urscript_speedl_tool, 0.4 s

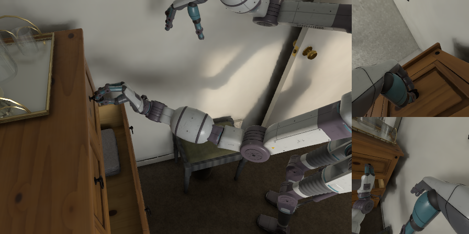R 34 517 883, 0 100 0, -87 0 50, 119, tips 21 -14 152, 30 130 154, 6 130 155. L -298 700 702, -96 -5 -27, -5 100 -1, 10, tips 22 -42 153, 29 -72 155, 6 -72 154. Camera 1063, 0 76 65, 100 0 0

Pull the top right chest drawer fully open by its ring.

speedl(in_tool([0.000, 0.000, 0.000, 0.00, 0.00, 0.00]), a=5) # right
rq_move(0) # right
set_thumb([0.000, 0.000, 0.000]) # right
set_index([0.000, 0.000, 0.000]) # right
set_middle([0.000, 0.000, 0.000]) # right
speedl(in_tool([0.000, 0.000, 0.000, 0.00, 0.00, 0.00]), a=5) # left
rq_move(255) # left
set_thumb([0.000, -0.014, 0.000]) # left
set_index([0.000, 0.011, 0.000]) # left
set_middle([0.000, 0.012, 0.000]) # left
